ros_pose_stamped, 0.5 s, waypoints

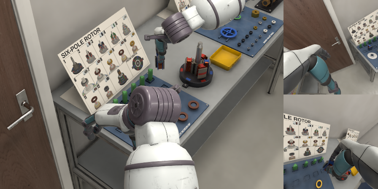R 764 -207 245, 5 1 -100, 60 -80 3, 9, tips 22 38 153, 23 79 154, 9 55 79. L 585 356 437, 0 0 -100, -100 0 0, 119, tips 21 14 152, 30 -130 154, 6 -130 154. Camera 219 852 1242, 36 -60 -72, -86 -51 0
right_pose: {position: {x: 0.7636, y: -0.2071, z: 0.2448}, orientation: {x: 0.947, y: 0.319, z: 0.026, w: 0.005}}
right_gripper: {position: 0.0089}
right_thumb: {thumb_x: 0.0216, thumb_y: 0.0378, thumb_z: 0.1526}
right_index: {index_x: 0.0233, index_y: 0.0791, index_z: 0.1543}
right_middle: {middle_x: 0.0088, middle_y: 0.0553, middle_z: 0.0786}
left_pose: {position: {x: 0.5851, y: 0.3562, z: 0.4368}, orientation: {x: 0.707, y: -0.707, z: 0.001, w: 0.001}}
left_gripper: {position: 0.1190}
left_thumb: {thumb_x: 0.0214, thumb_y: 0.0135, thumb_z: 0.1519}
left_index: {index_x: 0.0299, index_y: -0.1296, index_z: 0.1536}
left_middle: {middle_x: 0.0058, middle_y: -0.1301, middle_z: 0.1545}

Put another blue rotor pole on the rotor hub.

right_pose: {position: {x: 0.7331, y: -0.2931, z: 0.2635}, orientation: {x: 0.772, y: 0.635, z: 0.010, w: -0.017}}
right_gripper: {position: 0.0000}
right_thumb: {thumb_x: 0.0238, thumb_y: 0.0584, thumb_z: 0.1464}
right_index: {index_x: 0.0265, index_y: 0.0589, index_z: 0.1479}
right_middle: {middle_x: 0.0088, middle_y: 0.0554, middle_z: 0.0786}
left_pose: {position: {x: 0.5854, y: 0.3567, z: 0.4369}, orientation: {x: 0.707, y: -0.707, z: 0.000, w: 0.000}}
